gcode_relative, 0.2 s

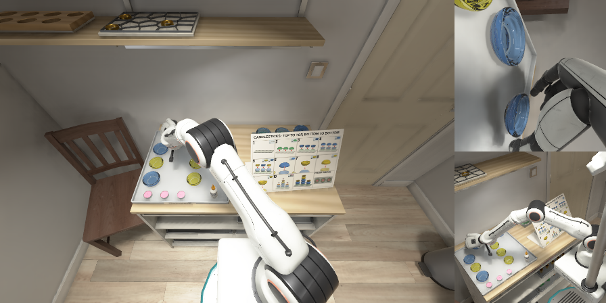R 793 434 47, 64 -34 -68, 47 88 0, 66, tips 21 7 177, 21 126 178, 9 62 105, -14 57 94, -30 56 84. Base. Head 0 50. Camera 19 159 828, 64 0 -77, 0 -100 0

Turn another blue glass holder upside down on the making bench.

G91 G1 X-1.0 Y-0.3 Z-6.8
